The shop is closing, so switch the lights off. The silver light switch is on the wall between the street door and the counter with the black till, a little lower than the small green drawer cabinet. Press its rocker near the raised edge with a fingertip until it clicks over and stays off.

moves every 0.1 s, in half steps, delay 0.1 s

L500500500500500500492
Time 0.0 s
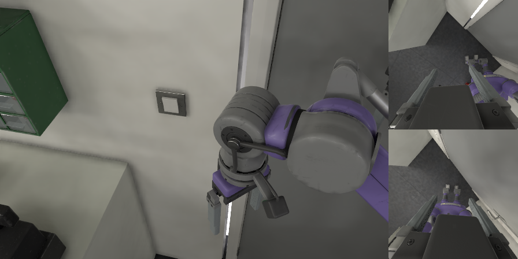C547 R596620362499600499585501552080e659615322 L513633317500600500585500553080e592611270

L498500504502500500500
L496502510506502500484
L490504516510504502500
L486506522514506504492
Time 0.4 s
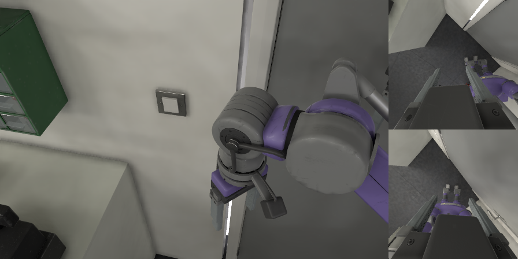C547 R596620362499600499585501552080e659615322 L512634319499600504585498552064e592611270

L482506532518506504500
L478508540520508504492
L474508546526510504500
L472508552530512504492
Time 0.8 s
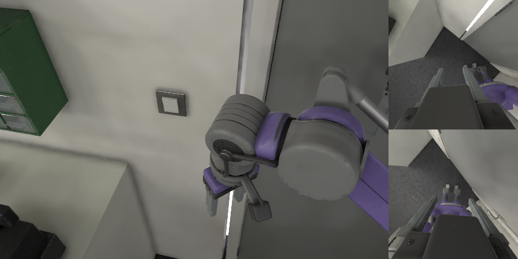C547 R596620362499600499585502552080e659615322 L508635326498599517588494547048e592611270

L470510554532512506500
L470508556532512506492
L470506556534512506500
L468506556534512506492
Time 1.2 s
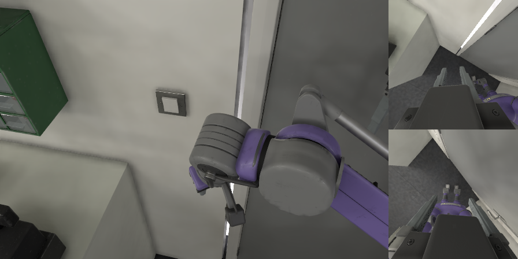C547 R596620362499600499585502552080e659615322 L502637338497592540592487536032e591611270

L468508554532512506500
L470508554532512506492
L472506556534512506500
L472506556534514506493
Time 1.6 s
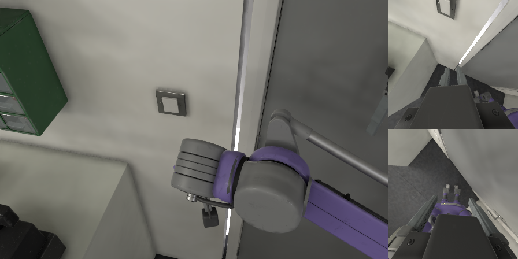C547 R596620362499600499585502552080e659615322 L495639350498579561596484524016e589612270

L472506554532514506500
L472506554532512506492
L472506554532512504500
L472506552532512504500
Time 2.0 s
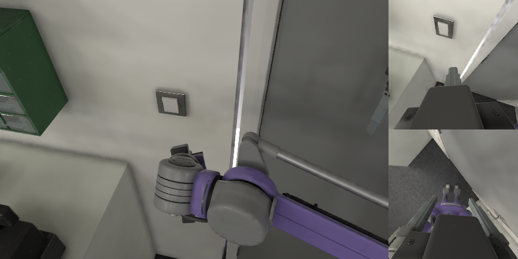C547 R596620362499600499585502552080e659615322 L489640363502562579598484511000e584614272

L470504552534512506500
L470504554534512506500
L470504554532512506500
L472506552532512506500
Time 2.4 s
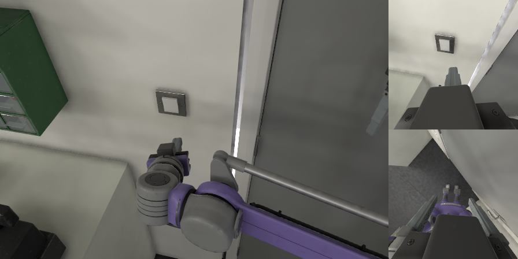C547 R596620362499600499585502552080e659615322 L483641374508541591599486497000e576618275

L474506550532512506500
L474504548532512504500
L476502546530512504500
L478502542528510504500
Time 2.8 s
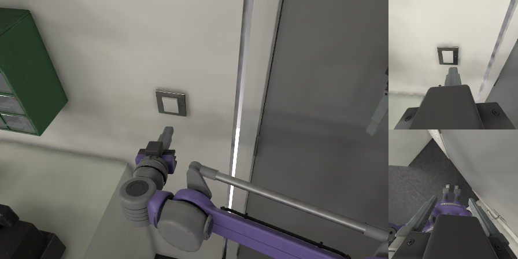C547 R596620362499600499585502552080e659615322 L477641385516519597599492486000e565626280

L482502536524508504500
L486502528520506504500
L490500520514506504500
L492500514510504502500
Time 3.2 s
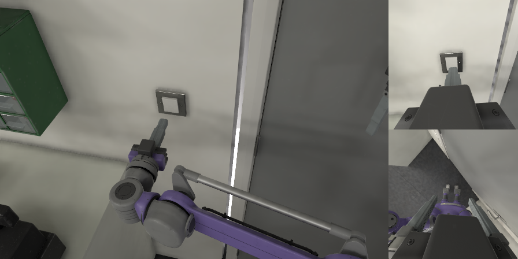C547 R596620362499600499585502552080e659615322 L474642393521503598598498479000e556635285

L494500508506502500500
hold
hold
L500500502
L502500510
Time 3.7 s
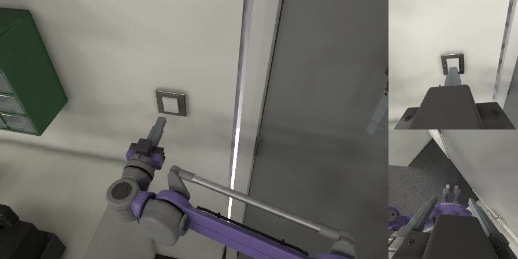C547 R596620362499600499585502552080e659615322 L473642394523500597597499477000e553639287

L504500520
L506498528
L508498536
L508500540
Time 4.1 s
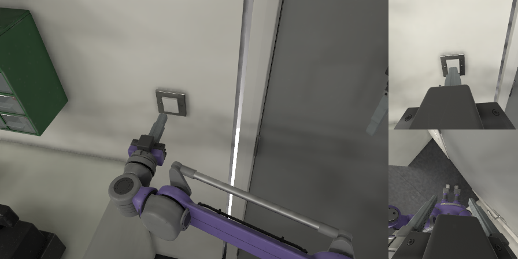C547 R596620362499600499585501552080e659615322 L474641398523500597597499477000e553640288

L508500538
L506500534
L506500528
L504502522
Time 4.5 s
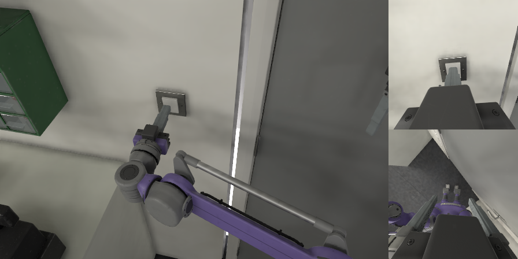C547 R596620362499600499585501552080e659615322 L475641406523500597597499477000e552643292

L502502518
L502500514
L502500510
L502500508
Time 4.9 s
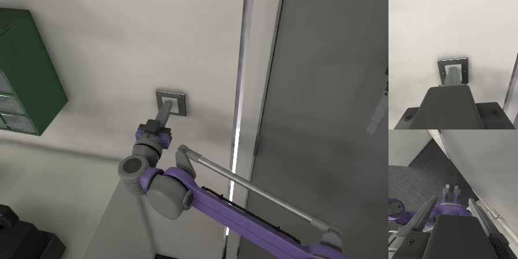C547 R596620362499600499585501552080e659615322 L476642410523500597597499477000e551646294

L502500508
L502500506
L502500506
L502500506
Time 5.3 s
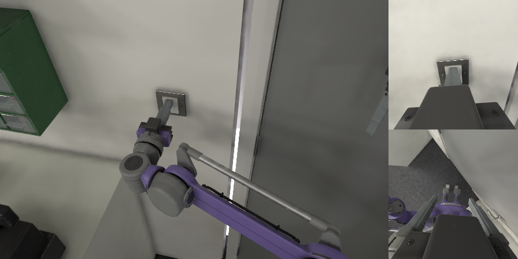C547 R596620362499600499585501552080e659615322 L477642412523500597597499477000e551647295

L500500506
L500500506
hold
hold
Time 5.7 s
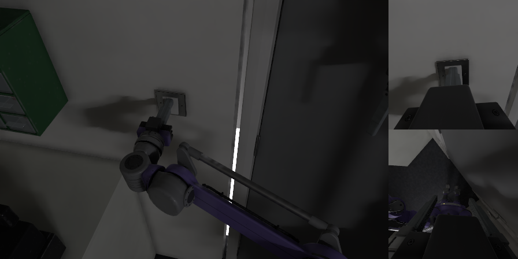C547 R596620362499600500585501552080e659615322 L477642412523500597597499477000e551647295

L500500494
L496500482502500500516
L492500462
L488498448500500500540
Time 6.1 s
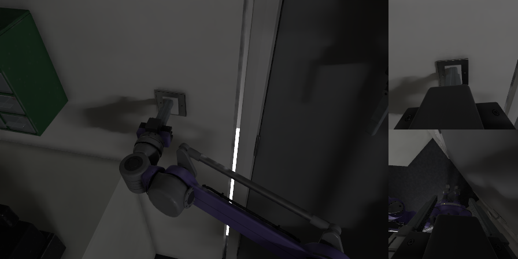C547 R596620362499600499585502552080e659615322 L477642411523500597597499477000e551646294

L484498436
L482500428500500500540
L482502426
L486502428500500500528
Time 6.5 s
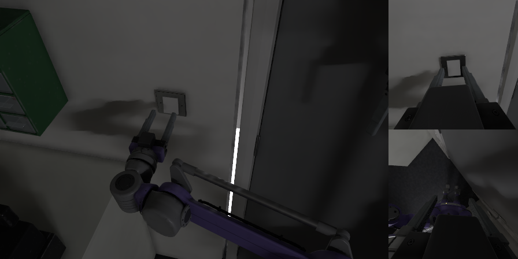C547 R596620362499600499585502552080e659615322 L473642397523500597597499477052e553640288

L488500434
L488498442
L490500456
L492502470
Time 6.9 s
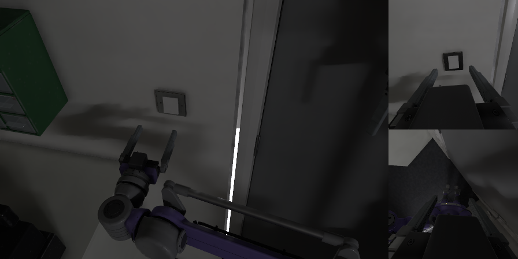C547 R596620362499600499585502552080e659615322 L470642383522499597597499478080e554636282

L496500486
hold
L500500500
hold
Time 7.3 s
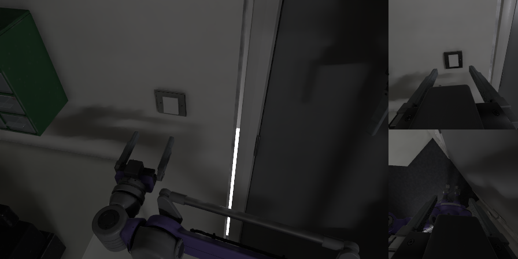C547 R596620362499600499585502552080e659615322 L469642379522500597597499478080e554635281

hold
hold
hold
hold
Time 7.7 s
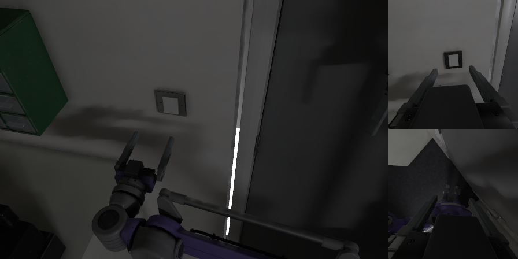C547 R596620362499600499585501552080e659615322 L469642379523500597597499477080e554635281

hold
hold
hold
hold
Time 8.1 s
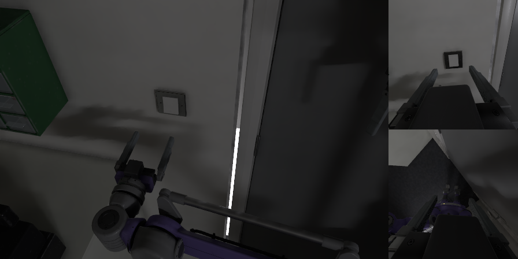C547 R596620362499600499585502552080e659615322 L469642379523500597597499477080e554635281

done
